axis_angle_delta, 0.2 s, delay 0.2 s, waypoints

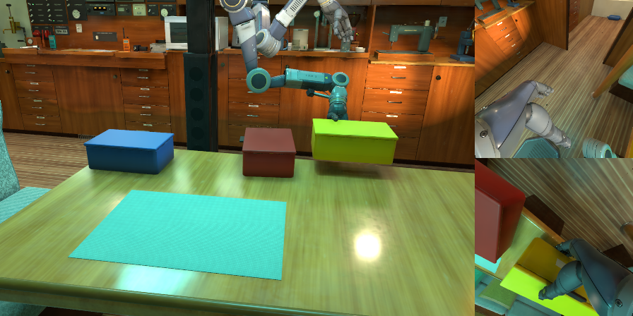R 458 -361 820, 3 -99 -10, -1 10 -100, 91, tips 15 -3 125, 21 106 124, 4 99 126, -13 100 122, -28 104 102. L 476 -14 1119, 24 -39 -89, -54 -82 21, 96, tips 15 12 123, 21 -106 124, 4 -106 125, -13 -107 122, -28 -104 102. Camera 379 -1615 1194, -19 91 -36, 98 20 1

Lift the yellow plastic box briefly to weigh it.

right position: 0.1 0.1 -0.5; rotation: -0.68 -0.73 -0.01 0.6; gripper: 7.5; thumb: 0.2 3.1 0.2; index: -0.1 -2.0 0.5; middle: 0.0 -1.2 0.0; ring: 0.0 -0.6 0.1; little: 0.0 0.1 0.0
left position: 0.0 0.0 0.0; rotation: -0.62 -0.78 -0.03 0.1
